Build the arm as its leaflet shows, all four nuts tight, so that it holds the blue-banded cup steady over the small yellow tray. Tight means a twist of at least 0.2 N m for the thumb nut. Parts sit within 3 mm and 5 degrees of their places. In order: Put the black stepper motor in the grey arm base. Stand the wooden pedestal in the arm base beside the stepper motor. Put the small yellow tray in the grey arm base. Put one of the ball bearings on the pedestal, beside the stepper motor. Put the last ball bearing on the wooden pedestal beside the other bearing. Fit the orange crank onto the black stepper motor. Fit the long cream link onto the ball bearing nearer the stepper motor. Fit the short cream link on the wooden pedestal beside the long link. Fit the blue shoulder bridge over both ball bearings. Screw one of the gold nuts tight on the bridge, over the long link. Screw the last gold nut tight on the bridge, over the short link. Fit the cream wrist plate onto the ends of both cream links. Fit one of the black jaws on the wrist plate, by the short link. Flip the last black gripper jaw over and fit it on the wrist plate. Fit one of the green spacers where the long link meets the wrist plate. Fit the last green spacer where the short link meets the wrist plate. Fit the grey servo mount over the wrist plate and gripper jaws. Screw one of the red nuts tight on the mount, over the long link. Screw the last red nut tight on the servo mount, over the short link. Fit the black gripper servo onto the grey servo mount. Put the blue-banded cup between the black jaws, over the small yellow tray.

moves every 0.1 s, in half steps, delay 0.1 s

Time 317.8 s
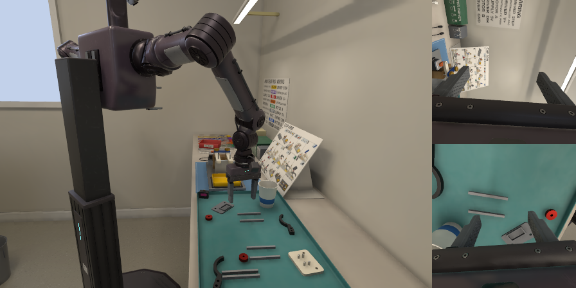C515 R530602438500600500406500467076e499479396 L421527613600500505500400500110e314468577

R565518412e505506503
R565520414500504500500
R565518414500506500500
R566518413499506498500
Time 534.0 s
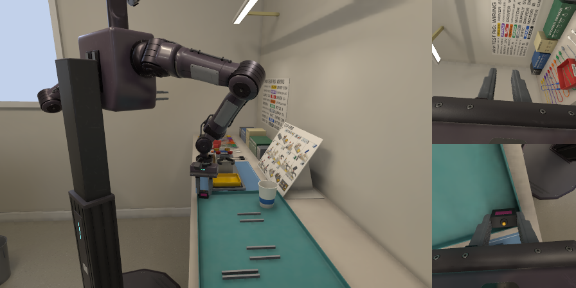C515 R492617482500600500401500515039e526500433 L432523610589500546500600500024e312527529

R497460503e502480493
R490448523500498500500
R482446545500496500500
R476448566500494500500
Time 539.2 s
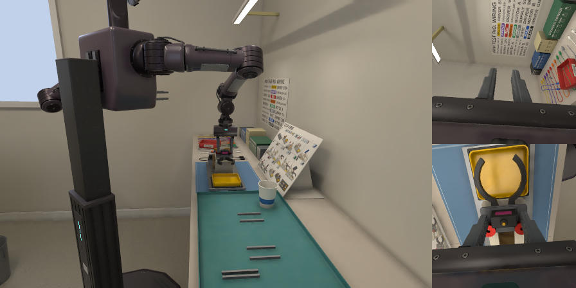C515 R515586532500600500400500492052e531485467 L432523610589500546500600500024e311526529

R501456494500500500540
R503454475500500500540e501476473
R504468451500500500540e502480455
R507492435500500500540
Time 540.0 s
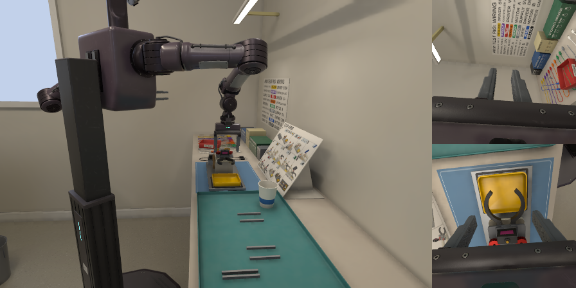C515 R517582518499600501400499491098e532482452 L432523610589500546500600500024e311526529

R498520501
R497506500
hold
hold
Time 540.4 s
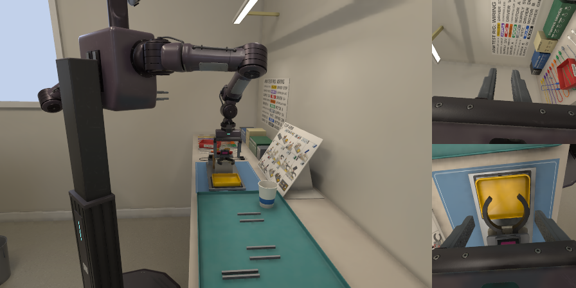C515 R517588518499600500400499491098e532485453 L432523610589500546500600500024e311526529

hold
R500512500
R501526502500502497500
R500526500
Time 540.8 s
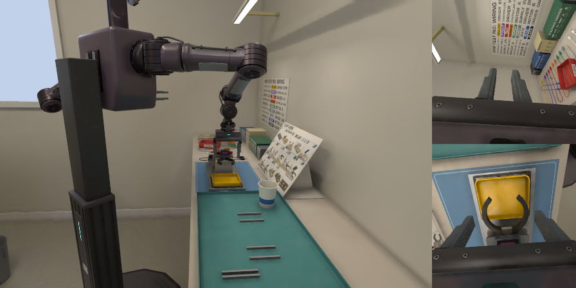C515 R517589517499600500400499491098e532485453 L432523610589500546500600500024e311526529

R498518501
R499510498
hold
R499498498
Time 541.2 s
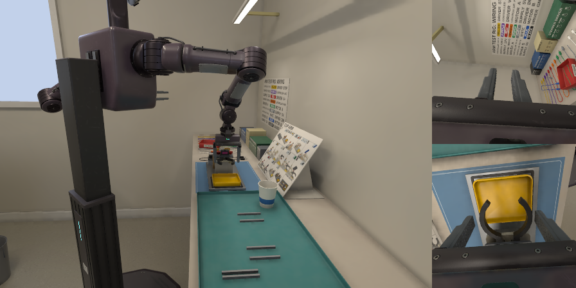C515 R517593518500600500400500492098e532487455 L432523610589500546500600500024e311526529

R499498498500500500495
hold
hold
R499498498500500500495
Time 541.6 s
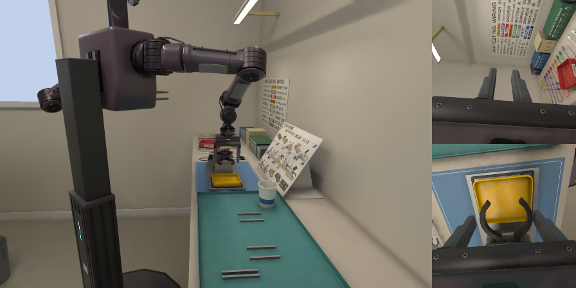C515 R517593518500600500400500492093e532487455 L432523610589500546500600500024e311526529

hold
R499498498500500500495
hold
R499500498500500500495
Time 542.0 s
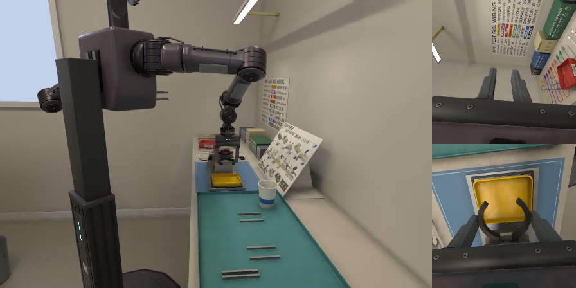C515 R517593517500600500400500492083e532487455 L432523610589500546500600500024e311526529

hold
R500500500500500500496
hold
hold
R498500501502500499511
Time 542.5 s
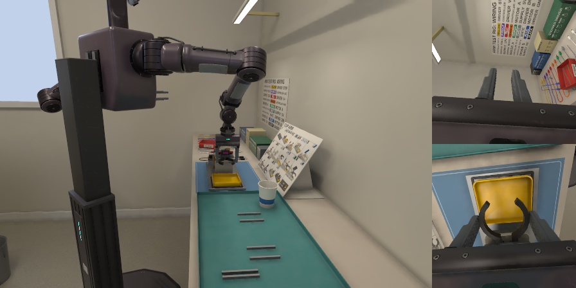C515 R517593517500600500400500492079e532487455 L432523610589500546500600500024e312526529

hold
hold
R499498498
hold
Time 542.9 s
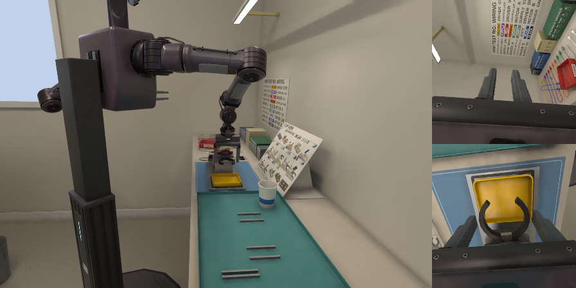C515 R517593518501600500400501492090e532488455 L432523610589500546500600500024e311526529

hold
hold
hold
hold
R499484498
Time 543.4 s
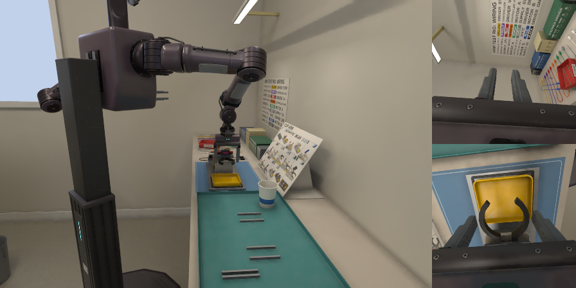C515 R517593518501600500400501492090e532487455 L432523610589500546500600500024e311526529

R499466498e500482500
R499450498e501474494
R502442493500502500496
R518444475498510501500
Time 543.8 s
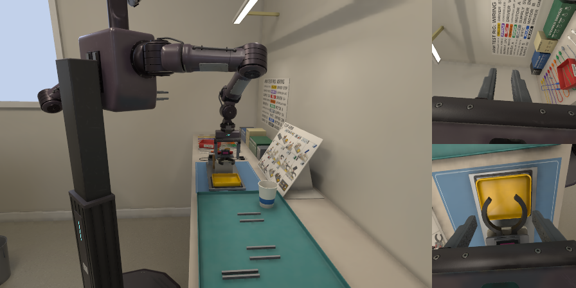C515 R517587518501600500400501492090e532484453 L432523610589500546500600500024e311527529

R535458454498520501500
R548484438500528500500
R555508428500532500500
R558518425500532500500
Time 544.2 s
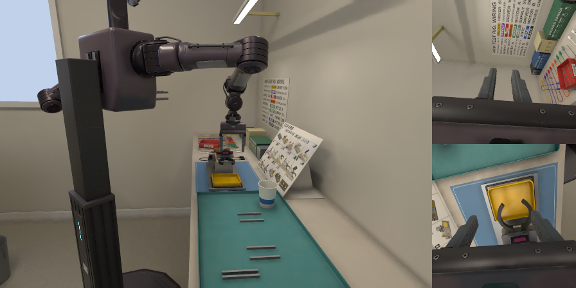C515 R524578509500600500400500506086e530482441 L431523610589500546500600500024e311527529

R558522425500532500500
R556524426500534500500
R556526426500534500500
R556528426500534500500
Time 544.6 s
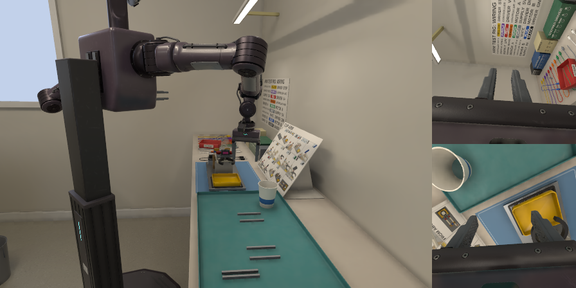C515 R537583493500600500405500531086e525484427 L432523610589500546500600500024e311527529

R556530429499532498500
R554532430499532498500
R553532434500530500500
R540528447500524500500
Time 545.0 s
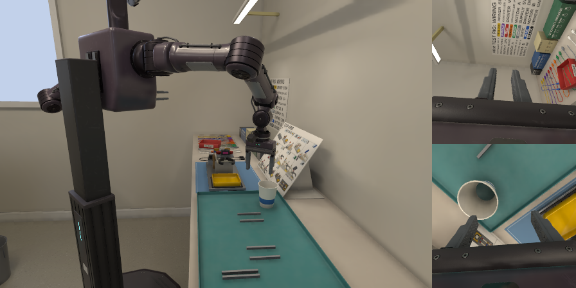C515 R550590477500600500415500553086e521486419 L432523610589500546500600500024e311527529

R524522466499516498500e503498500
R510512484e504496505
hold
R496498501500500500500
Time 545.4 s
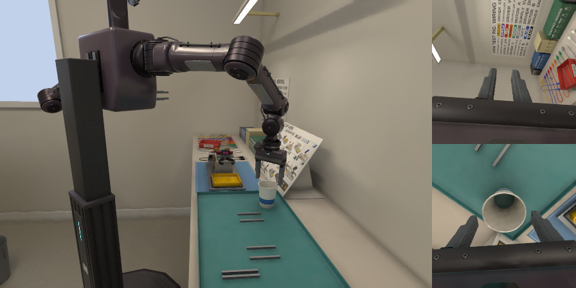C515 R557596469500600500423500564086e521486418 L432523610589500546500600500024e311527529

hold
R496500498
R496510498
R496522498
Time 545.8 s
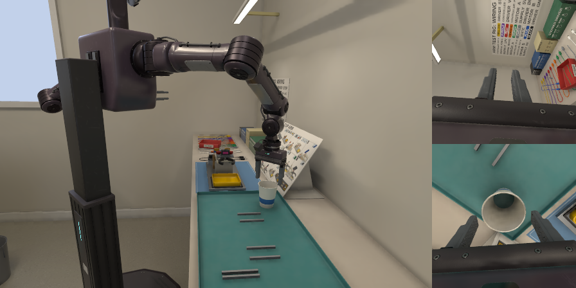C515 R556596469500600500423500564086e521486418 L432523610589500546500600500024e311527529

R497528500
R497530500502500499500
R497522500
R496514498
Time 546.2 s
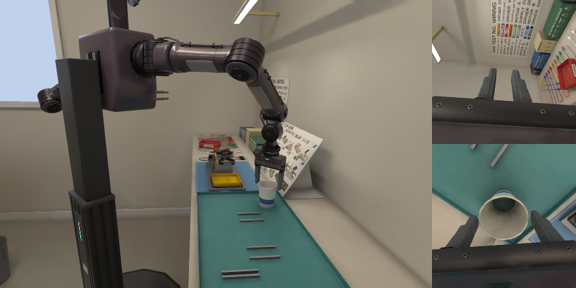C515 R556602469500600500423500564086e522487421 L432523610589500546500600500024e311527529

hold
hold
hold
R498498501500500500497
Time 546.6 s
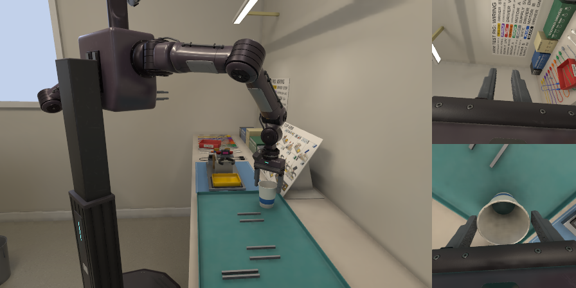C515 R556604469500600500423500564086e522488421 L432523610589500546500600500024e311527529

hold
hold
R497498500500500500497
hold
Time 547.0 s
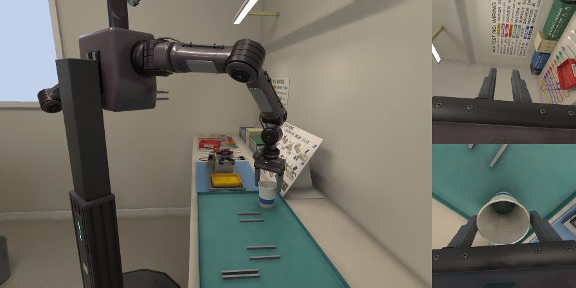C515 R556604469500600500423500564080e523488422 L432523610589500546500600500024e311527529

R499498498500500500497
hold
R497498500500500500497
hold
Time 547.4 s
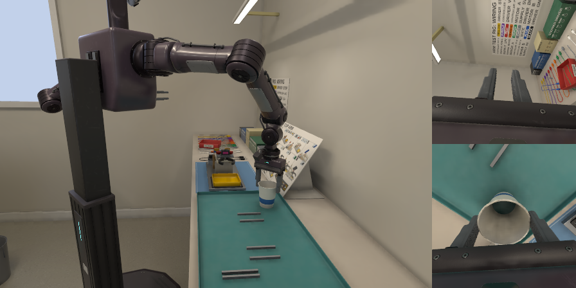C515 R556604469500600500423500564074e523488422 L432523610589500546500600500024e311527529

R497498500500500500497
hold
R497498500
hold
R497498500502500499497
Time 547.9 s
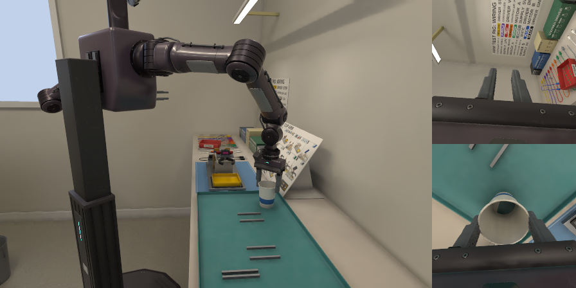C515 R556604469499600500423500564071e523488422 L432523610589500546500600500024e311527529

R497498500502500499496
hold
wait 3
R497498500
R496498501499500498497
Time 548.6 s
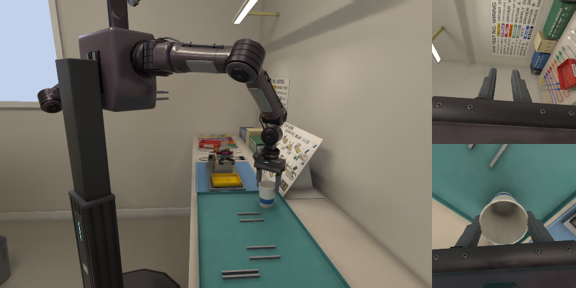C515 R556604469500600501423499564068e522488421 L432523610589500546500600500024e311527529

R496498501499500498496
R497498500500500500509
hold
hold
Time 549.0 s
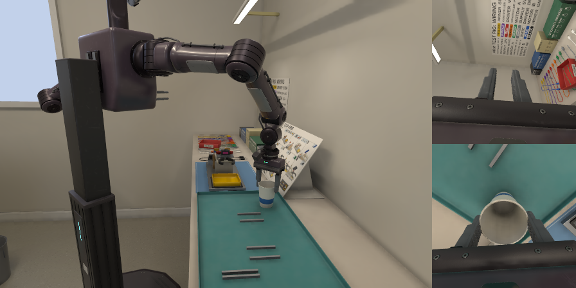C515 R556604469500600500423500564067e522488421 L432523610589500546500600500024e311527529

R497498500500500500497
hold
hold
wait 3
R495474507500498500500
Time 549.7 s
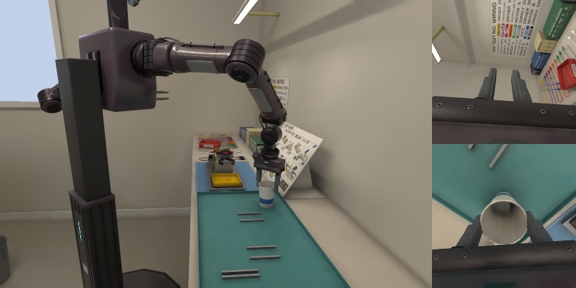C515 R556604469500600500423500564065e522488421 L432523610589500546500600500024e311527529

R488450517500492500500
R474436534500484500500
R460434553500476500500
R456434564499470498500
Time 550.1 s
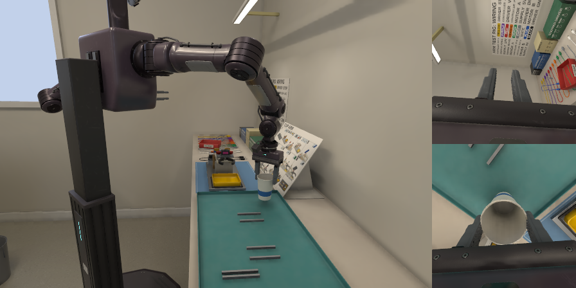C515 R552593475500600500418500557065e521486419 L432523610589500546500600500024e311527529

R456436569500468500500
R456438569498470501500e518484532
R454438568498470501500e520480541
R453440569500468500500e519480546
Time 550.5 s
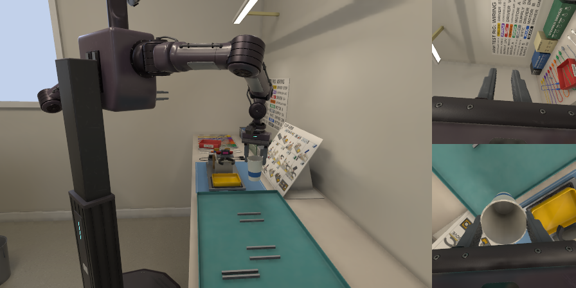C515 R543579490500600500407500536065e525483425 L432523610589500546500600500024e312526529

R451442570500466500500e521480548
R451444570500468500500e521476561
R450446571500468500500e518460567
R451456573500466500500e515448576
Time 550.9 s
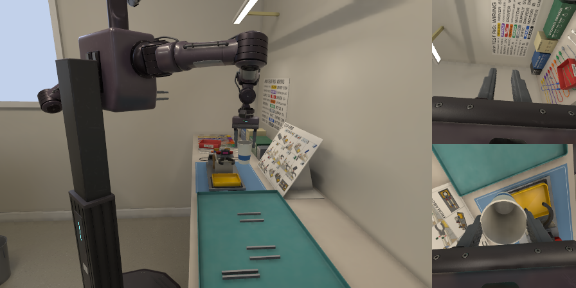C515 R533567505501600500401501512065e529476437 L432523610589500546500600500024e311526529

R454470568500468500500e511460574
R468500546498478501500e508484558
R484528521501490502500e505506535
R494526505501496502500e503508513
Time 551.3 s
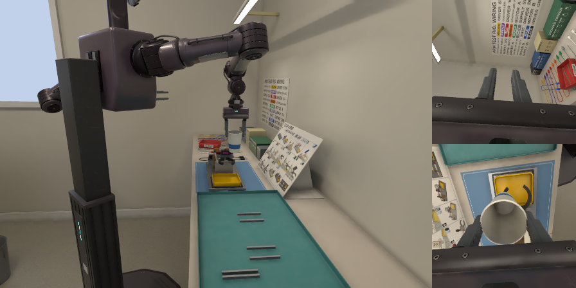C515 R524564518500600499400500492065e530472449 L431523610589500546500600500024e311526529

hold
hold
hold
R486510498
